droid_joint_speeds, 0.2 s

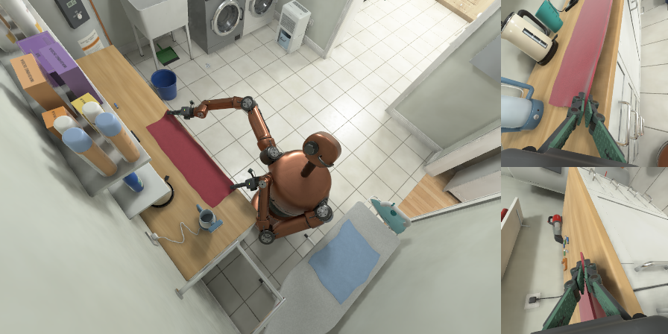R joints 112 134 -137 72 -59 -3 -123, 383 -1003 923, 60 -71 -35, -51 -1 -86, 3. L joints 75 -5 -50 123 -161 112 172, 384 -262 923, 60 -52 -61, -71 0 -70, 3. Torso joints 242. Camera 778 101 2450, -35 -24 -91, -75 65 11

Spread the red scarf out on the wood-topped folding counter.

[0.19, 0.10, -0.05, -0.01, -0.11, 0.03, -0.05, 1.00, -0.06, -0.02, -0.07, 0.04, -0.11, 0.02, -0.03, 0.99, 0.000]
